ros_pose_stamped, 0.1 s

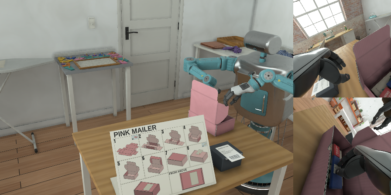R 549 -46 50, 30 -1 -95, 47 87 14, 8, tips 16 35 124, 21 58 125, 4 58 125. L 624 143 229, 11 -38 -92, -97 17 -19, 25, tips 15 -27 124, 21 -67 125, 4 -67 125. Base. Camera 1690 902 801, -53 -74 -41, -82 58 1
right_pose: {position: {x: 0.5486, y: -0.0455, z: 0.0498}, orientation: {x: 0.250, y: 0.957, z: 0.034, w: 0.147}}
right_gripper: {position: 0.0079}
right_thumb: {thumb_x: 0.0156, thumb_y: 0.0354, thumb_z: 0.1244}
right_index: {index_x: 0.0209, index_y: 0.0584, index_z: 0.1253}
right_middle: {middle_x: 0.0041, middle_y: 0.0581, middle_z: 0.1249}
left_pose: {position: {x: 0.6241, y: 0.1434, z: 0.2287}, orientation: {x: 0.615, y: -0.762, z: 0.187, w: 0.078}}
left_gripper: {position: 0.0249}
left_thumb: {thumb_x: 0.0152, thumb_y: -0.0270, thumb_z: 0.1241}
left_index: {index_x: 0.0208, index_y: -0.0668, index_z: 0.1253}
left_middle: {middle_x: 0.0040, middle_y: -0.0671, middle_z: 0.1253}
base: {forward: 0.0000, left: 0.0000, turn_left: 0.000}

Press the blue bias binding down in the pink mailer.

right_pose: {position: {x: 0.5480, y: -0.0459, z: 0.0434}, orientation: {x: 0.250, y: 0.957, z: 0.034, w: 0.143}}
right_gripper: {position: 0.0110}
right_thumb: {thumb_x: 0.0196, thumb_y: 0.0324, thumb_z: 0.1262}
right_index: {index_x: 0.0210, index_y: 0.0586, index_z: 0.1253}
right_middle: {middle_x: 0.0041, middle_y: 0.0583, middle_z: 0.1250}
left_pose: {position: {x: 0.6252, y: 0.1373, z: 0.2469}, orientation: {x: 0.649, y: -0.748, z: 0.134, w: 0.030}}
left_gripper: {position: 0.0258}
left_thumb: {thumb_x: 0.0153, thumb_y: -0.0260, thumb_z: 0.1243}
left_index: {index_x: 0.0208, index_y: -0.0669, index_z: 0.1247}
left_middle: {middle_x: 0.0040, middle_y: -0.0670, middle_z: 0.1250}
base: {forward: 0.0000, left: -0.0001, turn_left: 0.000}
